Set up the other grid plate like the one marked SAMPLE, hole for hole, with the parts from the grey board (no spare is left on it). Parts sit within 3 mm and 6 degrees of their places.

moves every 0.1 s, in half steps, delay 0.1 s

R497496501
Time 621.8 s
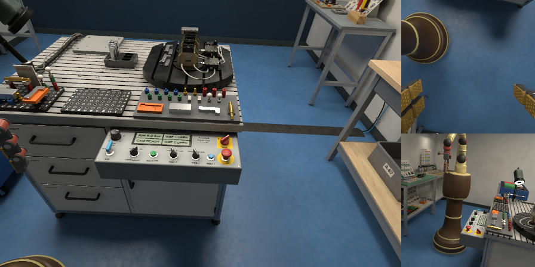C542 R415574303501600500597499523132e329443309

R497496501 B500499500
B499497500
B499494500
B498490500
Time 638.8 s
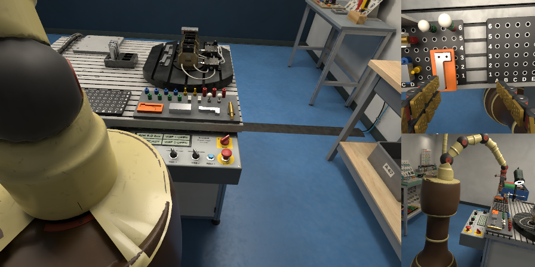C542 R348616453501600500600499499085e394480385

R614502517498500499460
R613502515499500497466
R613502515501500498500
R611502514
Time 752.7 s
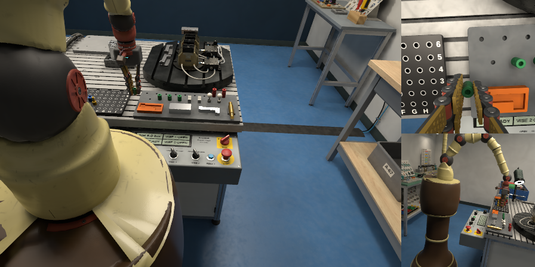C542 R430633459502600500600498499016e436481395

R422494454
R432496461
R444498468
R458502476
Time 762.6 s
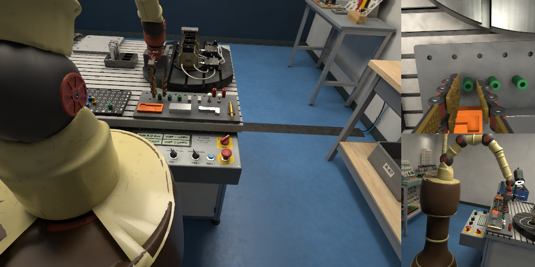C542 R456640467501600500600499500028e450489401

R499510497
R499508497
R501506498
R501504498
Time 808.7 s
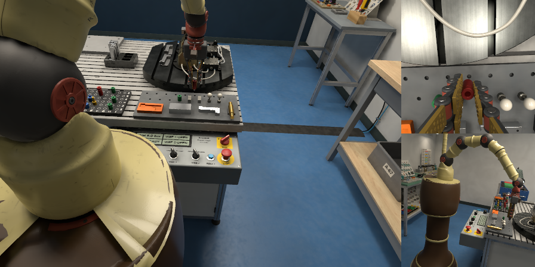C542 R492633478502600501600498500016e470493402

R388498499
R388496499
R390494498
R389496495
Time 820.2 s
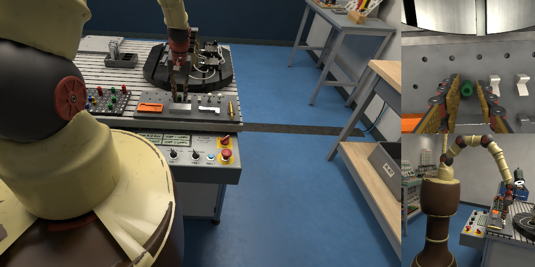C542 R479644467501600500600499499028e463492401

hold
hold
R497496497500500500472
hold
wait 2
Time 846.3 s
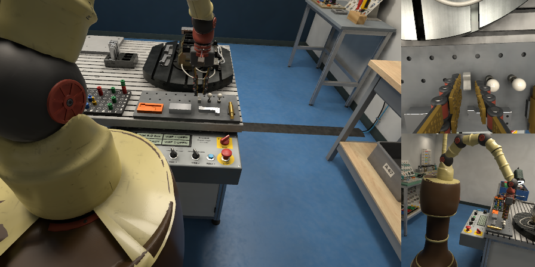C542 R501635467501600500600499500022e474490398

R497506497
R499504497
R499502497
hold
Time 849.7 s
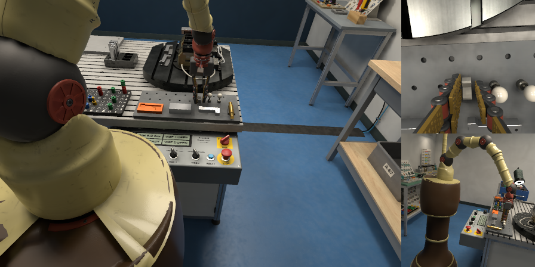C542 R501644467501600500600499499021e475496401

hold
hold
hold
hold
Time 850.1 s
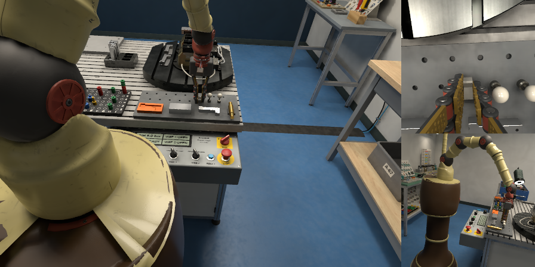C542 R500644467501600500600499499013e475496401

hold
R499490497
R499482497
R499466497
R499452497
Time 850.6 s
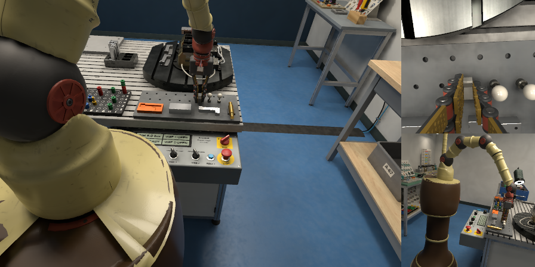C542 R500643467501600500600499499013e475496400

R497436497
R491428496
R468434498
R442452499500500500500
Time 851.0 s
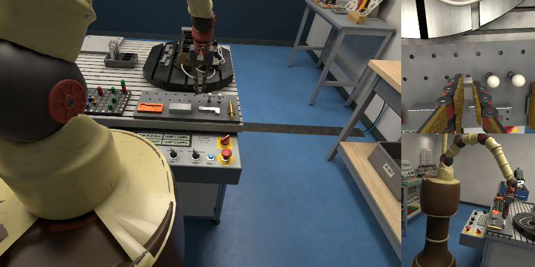C542 R500631466501600500600499499013e473488397

R412476504
R395490508
R389498506
R390496504
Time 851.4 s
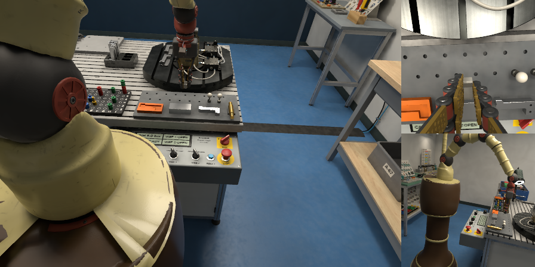C542 R482627468502600500600498499013e464482395

R389494501
R389494501
R388496503
R387498505
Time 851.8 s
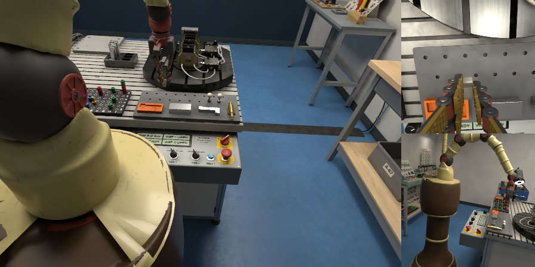C542 R460626468502600500600498499013e453481396

R387498505
R388498503
R388498503
R387498505
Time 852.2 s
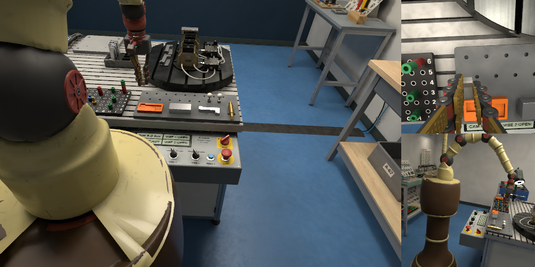C542 R437627470502600500600498499013e441481397

R389496506
R393496507
R398496505
R406498502
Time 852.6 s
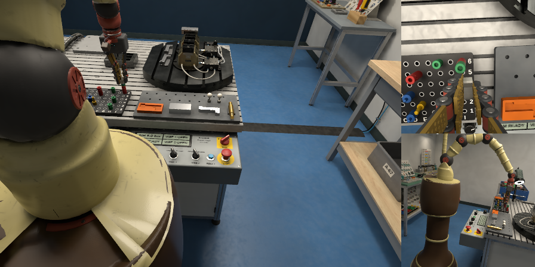C542 R415627471502600500600498499013e429483397

R419496503
R429496503
R441498501
R451500497
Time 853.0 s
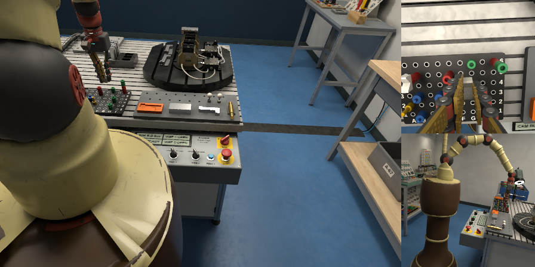C542 R398627472502600500600498499013e419485397

R461500499
R470500500
R483506499
R492510499
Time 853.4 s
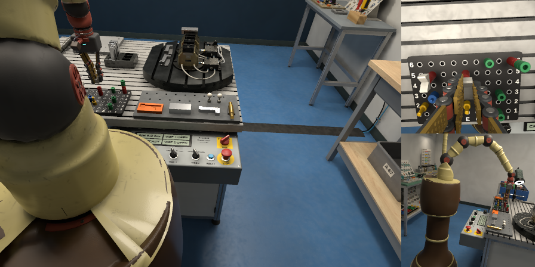C542 R390628472502600500600498499013e414487398

R498510499
R501508498
R503506499
R503506497
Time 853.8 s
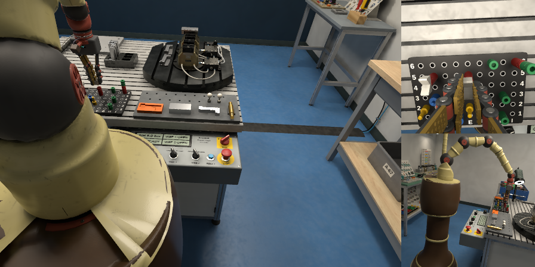C542 R389630472501600500600499499013e414489398

hold
R501500498
R501498498
hold
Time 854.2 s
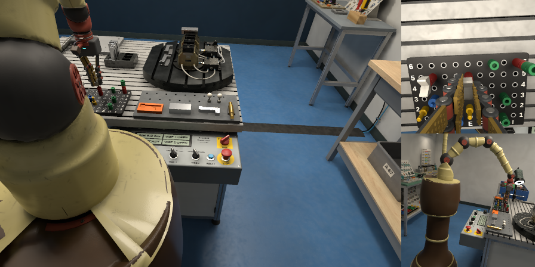C542 R389632472501600500600499499013e413490399

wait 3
R505498498
R507498499
hold
hold
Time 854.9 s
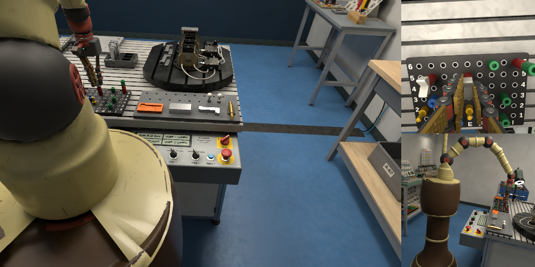C542 R390632472501600500600499499013e413490399

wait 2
R501496498
R501498498
R501500498
R501502498
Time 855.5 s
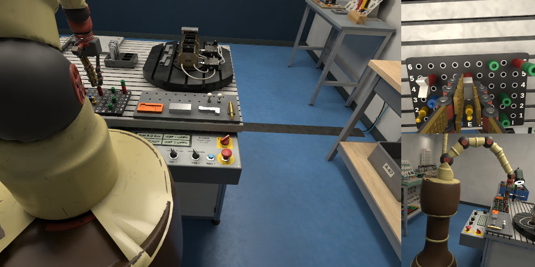C542 R390632472501600500600499499013e413490399

R501502498
R503502499
R503502497
R503502497
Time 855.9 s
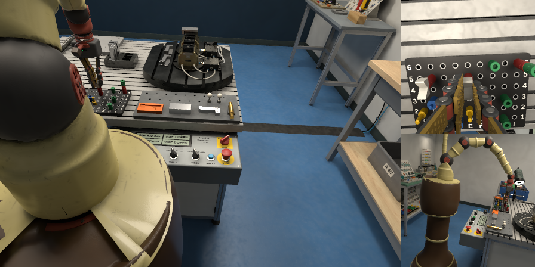C542 R390633472501600500600499499013e413491399

R502502496
R502502496
R501502498
R503502499
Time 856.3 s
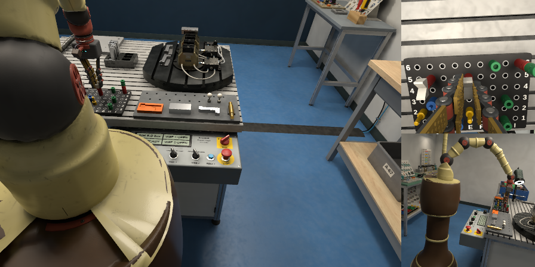C542 R389634472501600500600499499013e413491400

hold
hold
hold
R502496496500500500514
R502496496500500500510
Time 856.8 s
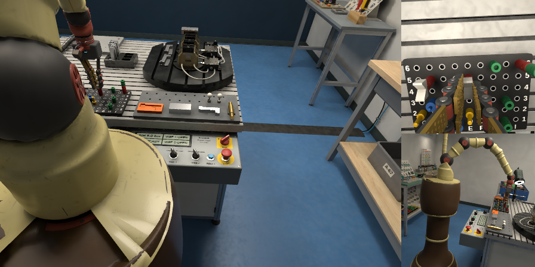C542 R389635472501600500600499499013e413492400

hold
hold
hold
hold
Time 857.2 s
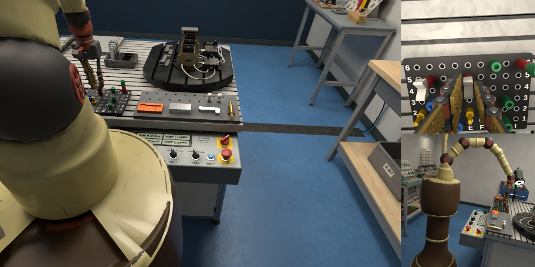C542 R389635472501600500600499499023e413492400

hold
R503496499
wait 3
R503490499500500500509
R503482499
R504470500
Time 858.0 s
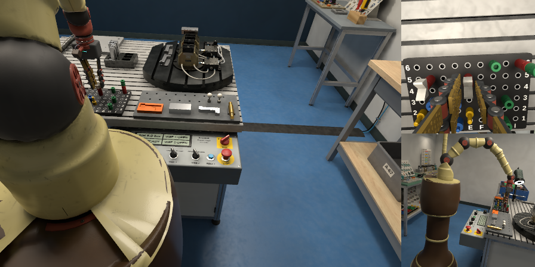C542 R389634472501600500600499499023e413492400

R510462498
R530466495
R554478490
R582490485
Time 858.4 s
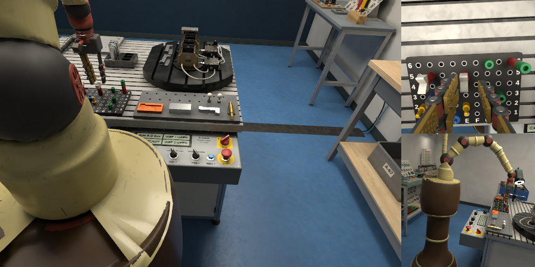C542 R393629472501600500600499499032e415488398

R598494483
R610496481
R612496480
R612494480
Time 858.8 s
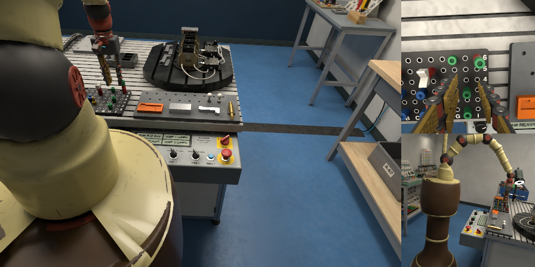C542 R412628469501600500600499499032e424483397

R609496478
R607494482
R605498481
R607498482
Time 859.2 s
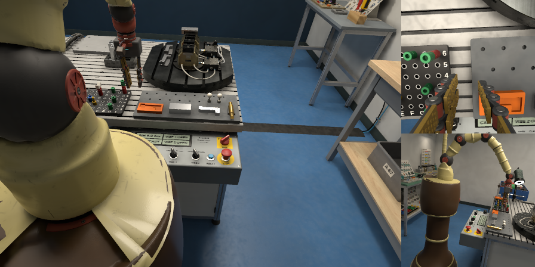C542 R434627465501600500600499499032e436480395

R610502481
R611498484
R610496481
R608494480
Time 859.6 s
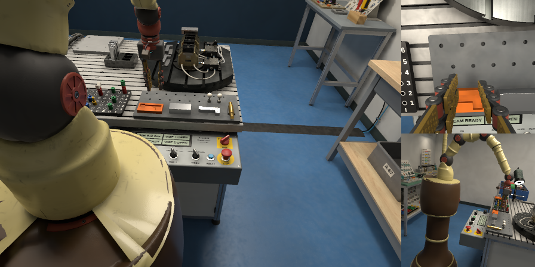C542 R456628462501600500600499499032e448479394

R606494479
R604498479
R604498479
R604498479
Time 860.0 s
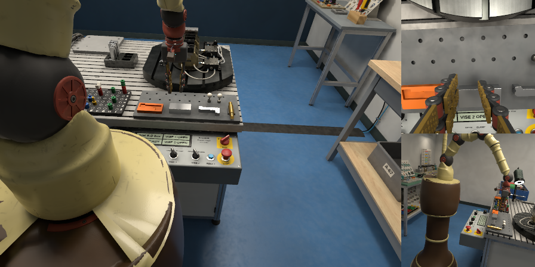C542 R478628459500600500600500499032e460478392

R605494481
R605494481
R605494481
R606496479
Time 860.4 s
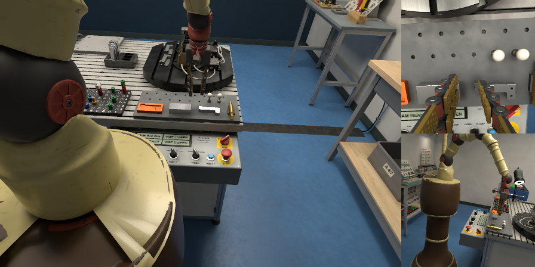C542 R499628455501600500600499499032e472480390

R604498479
R598496483
R587496484
R575496486
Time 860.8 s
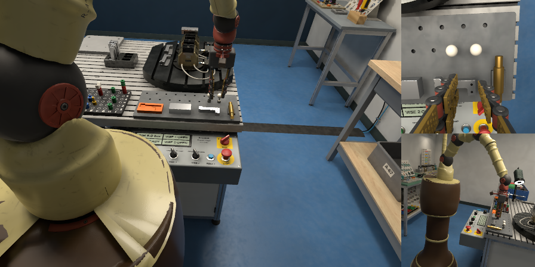C542 R520628452500600500600500499032e483482388

R564500486
R550506489
R534510492
R518516494
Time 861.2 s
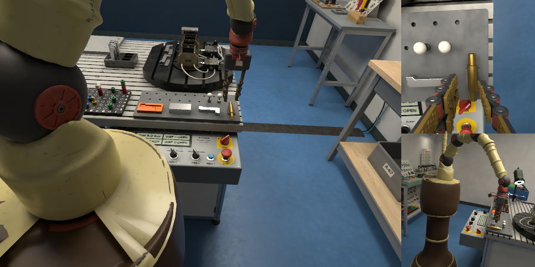C542 R533629450501600500600499499032e490485387

R507518494
R502518494
R502516496
R499514497
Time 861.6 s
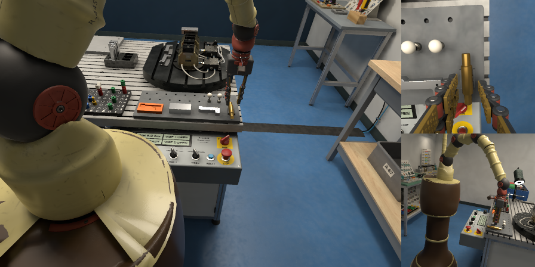C542 R535633449501600500600499499032e492488388

R499512497
R496508498
R498504499
R497502497
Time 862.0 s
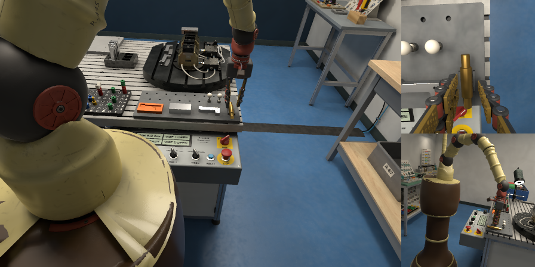C542 R535636450501600500600499499032e493491388

hold
R497500497
hold
hold
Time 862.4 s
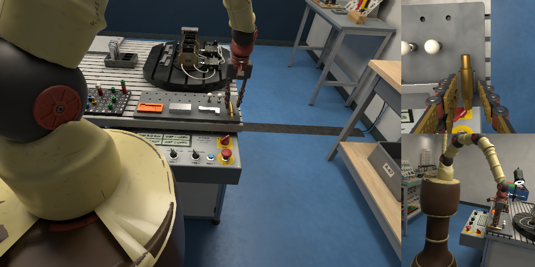C542 R535637450501600500600499499032e493491389

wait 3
R497496497
R495496496
hold
hold
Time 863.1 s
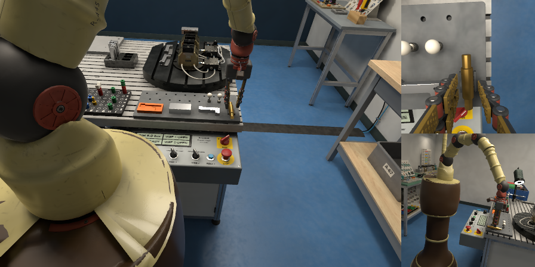C542 R534637449501600500600499499032e493491389

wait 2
R497498497
R497500497
R497504497500498500500
R499506497
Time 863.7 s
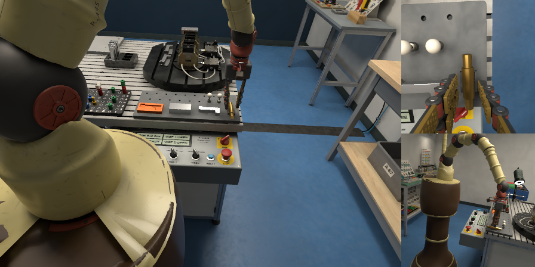C542 R534638449501600500600499499032e493491389

R499508497
R500506496
R500506496
R499506497
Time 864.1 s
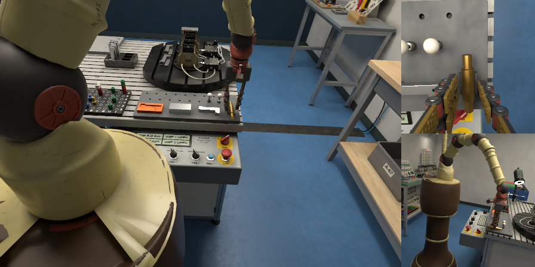C542 R534640449501600500600499500032e493493389

R497506497
R497504497
R497504497
hold
